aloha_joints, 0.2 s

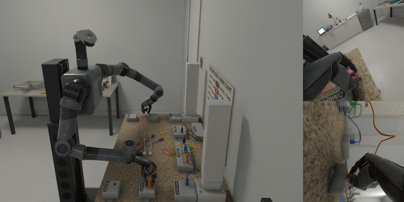R joints -18 14 -7 102 -66 -56 35, 455 -449 56, 4 -84 -54, 94 -15 30, 0, tips 16 38 123, 24 58 125, 6 45 64, -14 43 56. L joints 48 78 -78 69 -83 96 9, 396 483 36, -2 12 -99, 99 12 0, 9, tips 17 -29 123, 25 -64 125, 6 -44 75, -13 -40 66. Torso joints 648. Base. Camera 497 -1399 808, -3 94 -34, 100 3 0
[0.834, 1.356, -1.361, 1.206, -1.448, 1.673, 0.153, 0.09, 0.017, -0.029, 0.123, 0.025, -0.064, 0.125, 0.006, -0.044, 0.075, -0.013, -0.040, 0.066, -0.318, 0.240, -0.123, 1.780, -1.148, -0.969, 0.607, 0.00, 0.016, 0.038, 0.123, 0.024, 0.058, 0.125, 0.006, 0.045, 0.064, -0.014, 0.043, 0.056, 0.648, 0.000, 0.000, 0.000]

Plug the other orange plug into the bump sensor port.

[0.837, 1.357, -1.361, 1.210, -1.449, 1.676, 0.158, 0.10, 0.017, -0.029, 0.123, 0.026, -0.065, 0.124, 0.006, -0.044, 0.074, -0.013, -0.040, 0.066, -0.321, 0.242, -0.119, 1.766, -1.135, -0.966, 0.605, 0.00, 0.021, 0.066, 0.110, 0.021, 0.027, 0.108, 0.006, 0.045, 0.064, -0.013, 0.042, 0.056, 0.647, 0.000, 0.000, 0.000]
